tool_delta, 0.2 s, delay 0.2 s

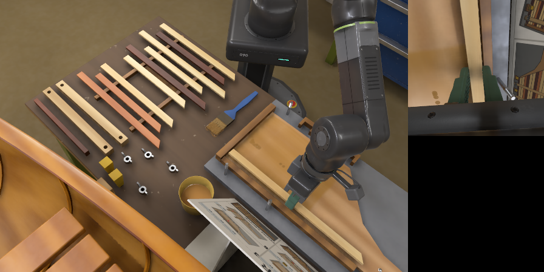R 219 792 322, -16 98 -16, -68 -22 -70, 18. Base. Camera 846, 2 85 53, 100 -2 0

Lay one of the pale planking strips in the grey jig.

R495500508499501500515 B500500500
